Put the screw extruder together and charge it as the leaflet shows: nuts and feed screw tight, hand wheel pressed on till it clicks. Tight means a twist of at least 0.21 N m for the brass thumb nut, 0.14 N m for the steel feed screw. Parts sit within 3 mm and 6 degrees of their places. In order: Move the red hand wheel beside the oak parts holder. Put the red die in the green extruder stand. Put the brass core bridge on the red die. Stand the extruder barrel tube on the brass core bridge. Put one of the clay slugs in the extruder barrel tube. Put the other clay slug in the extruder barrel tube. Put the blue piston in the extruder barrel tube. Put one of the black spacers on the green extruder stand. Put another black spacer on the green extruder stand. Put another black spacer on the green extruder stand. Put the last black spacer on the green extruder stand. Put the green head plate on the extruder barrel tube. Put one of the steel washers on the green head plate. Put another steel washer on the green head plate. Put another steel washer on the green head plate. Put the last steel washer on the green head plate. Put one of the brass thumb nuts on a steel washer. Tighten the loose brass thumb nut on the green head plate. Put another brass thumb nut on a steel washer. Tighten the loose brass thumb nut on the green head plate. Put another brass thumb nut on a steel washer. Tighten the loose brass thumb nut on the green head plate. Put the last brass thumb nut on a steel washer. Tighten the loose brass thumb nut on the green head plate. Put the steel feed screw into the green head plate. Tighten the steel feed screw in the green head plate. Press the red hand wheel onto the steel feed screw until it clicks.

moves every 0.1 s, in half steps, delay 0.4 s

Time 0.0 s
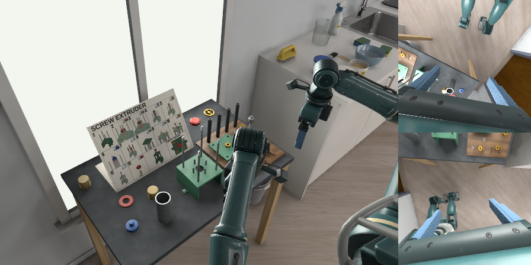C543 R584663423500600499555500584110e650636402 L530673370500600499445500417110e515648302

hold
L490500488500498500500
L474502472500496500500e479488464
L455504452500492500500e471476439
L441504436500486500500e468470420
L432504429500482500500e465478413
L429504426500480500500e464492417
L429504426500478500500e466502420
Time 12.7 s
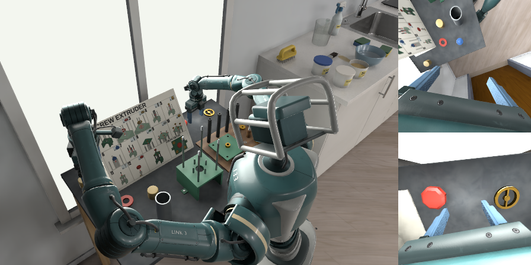C543 R502768564500600500568500574076e562689526 L429678396500600500507500400110e462648333

R498446500500474500500
R500458500500482500500
R500476500
R500492500498498500500
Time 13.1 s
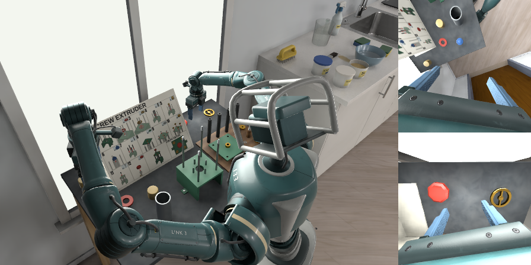C543 R502759565500600500559500581076e563684526 L429678396500600500507500400110e462648333

hold
hold
R481512493
R461524488
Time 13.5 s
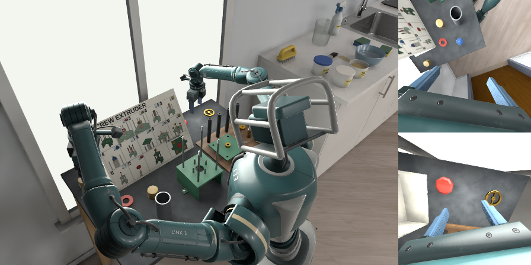C543 R502750565500600500547500589076e565681526 L429678396500600500507500400110e462648333

R442536481
R430544479
R434550480
R446550481502500500500
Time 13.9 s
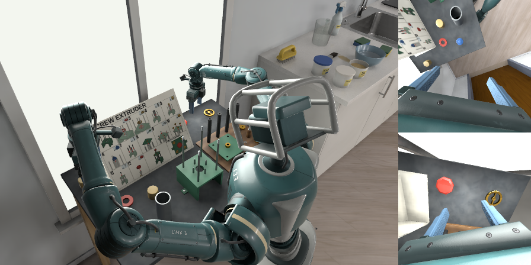C543 R501751564500600500546500589076e563681526 L429678396500600500507500400110e462648333

R469546489
R488538496
R498522502
hold
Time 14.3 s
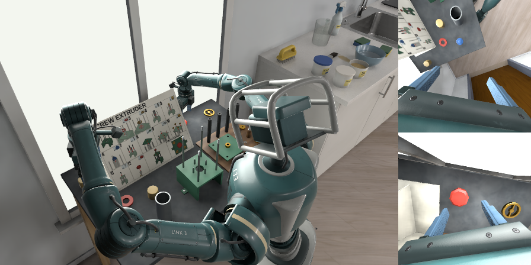C543 R486762559500600499547500588076e546690519 L429678396500600500507500400110e462648333

R500500500
hold
R500502502
R501512504
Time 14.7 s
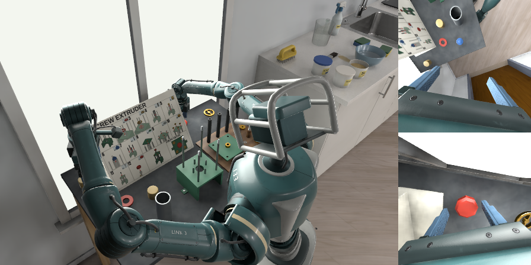C543 R483768558500600500547500589076e543694518 L429678396500600500507500400110e462648333

R503524507
R503528507
R502526502
R500516500
hold
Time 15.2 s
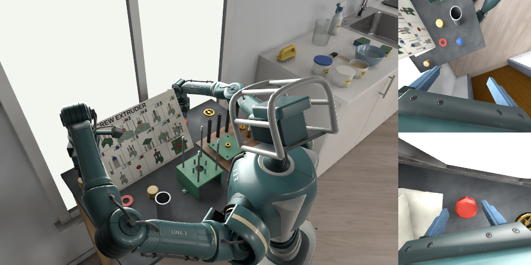C543 R483770559500600500547500588076e542696517 L429678396500600500507500400110e462648333

R500512500500500498460
R500512500500500498460
R500510500502500498460
hold
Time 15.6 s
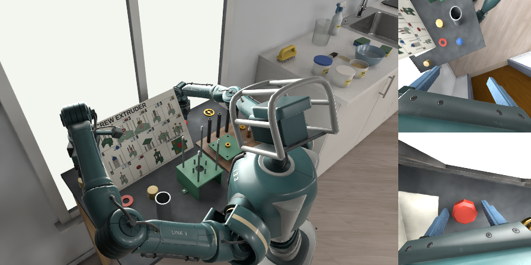C543 R483773560499600500547500588076e541698516 L429678396500600500507500400110e462648333

hold
R500510502502500498460
R502510502502500498460
R502510502502500498460
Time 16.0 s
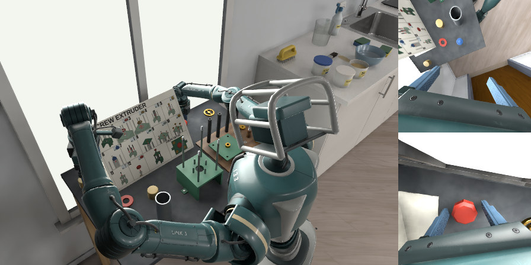C543 R483773560500600500547501589076e541698516 L429678396500600500507500400110e462648333

R502510502502500498490
R502510502502500498490
R502498502502500498490e500490502
R502476502e507474507
